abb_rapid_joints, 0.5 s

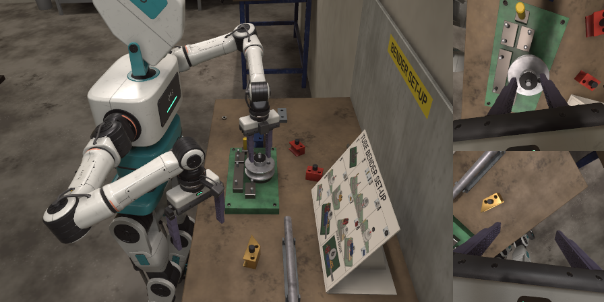R joints 104 86 -84 122 -78 106 -103, 330 -389 208, 0 0 -100, -63 -78 0, 128. L joints 105 22 -106 102 -78 77 19, 424 61 120, 0 0 -100, 84 54 0, 54. Torso joints 404. Base. Camera 602 -1100 1038, -20 77 -60, 98 21 -6
T_ROB_R: MoveAbsJ [104.0,85.9,-84.4,121.7,-78.4,105.9,-103.4], vmax, fine, tool0;
T_ROB_R: g_MoveTo 128.0;
T_ROB_L: MoveAbsJ [105.3,22.5,-106.1,102.0,-77.9,77.3,18.8], vmax, fine, tool0;
T_ROB_L: g_MoveTo 53.7;
Set_torso [404.0];
Set_base [0.0,0.0,0.0];

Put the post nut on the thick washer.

T_ROB_R: MoveAbsJ [104.0,85.9,-84.4,121.8,-78.4,105.9,-103.3], vmax, fine, tool0;
T_ROB_L: MoveAbsJ [107.6,23.4,-104.1,102.0,-75.3,80.0,18.4], vmax, fine, tool0;
T_ROB_L: g_MoveTo 41.7;
